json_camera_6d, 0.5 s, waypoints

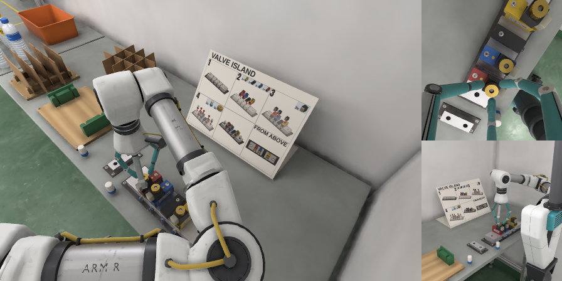R -193 104 682, -3 67 74, -67 54 -51, 31, tips 0 -22 199, 19 11 199, -19 11 200. Base. Camera 696, 2 -66 -75
{"arm": {"position": [-0.193, 0.104, 0.682], "rotation": [0.742, 0.513, -0.432, -0.670, 0.539, -0.511], "gripper": 0.031, "thumb": [0.000, -0.022, 0.199], "index": [0.019, 0.011, 0.199], "middle": [-0.019, 0.011, 0.200]}, "base": [0.000, 0.000, 0.000]}

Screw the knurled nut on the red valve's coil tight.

{"arm": {"position": [-0.193, 0.103, 0.683], "rotation": [0.998, 0.062, -0.019, -0.059, 0.745, -0.664], "gripper": 0.031, "thumb": [0.000, -0.021, 0.199], "index": [0.020, 0.011, 0.199], "middle": [-0.019, 0.011, 0.200]}, "base": [0.000, 0.000, 0.000]}
